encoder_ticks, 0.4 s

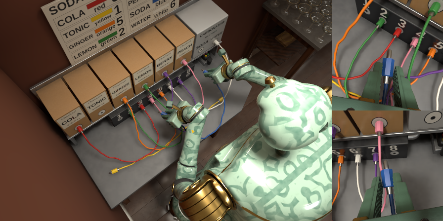R joints 19 36 -30 127 52 -100 64, 455 -199 216, 63 12 -77, 19 -98 0, 17. L joints 13 -2 -44 117 18 -133 101, 407 79 189, 59 24 -77, 36 -93 0, 18. Torso joints 479. Base. Camera 46 371 1212, 33 -27 -90, -59 -81 2
2259,2455,1712,3493,2642,905,2779,17,2192,2030,1551,3374,2255,537,3195,18,479,0,0,2048

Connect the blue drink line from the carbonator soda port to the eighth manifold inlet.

2258,2456,1712,3493,2643,906,2779,0,2192,2029,1551,3374,2255,536,3195,0,479,3,-9,1939
